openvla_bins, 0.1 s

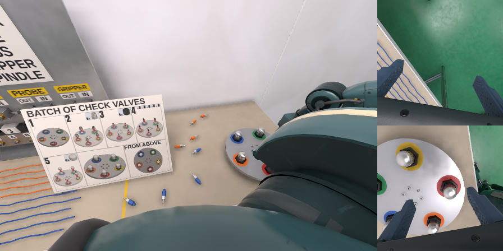R 317 84 477, 0 71 71, 16 70 -70, 81. L -467 295 82, 0 71 70, -51 61 -61, 110. Base. Head -34 45. Camera 533, 0 -71 -70

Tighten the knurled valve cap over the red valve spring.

133 116 127 128 128 128 255 128 128 128 128 128 128 255 128 128 128 128 128
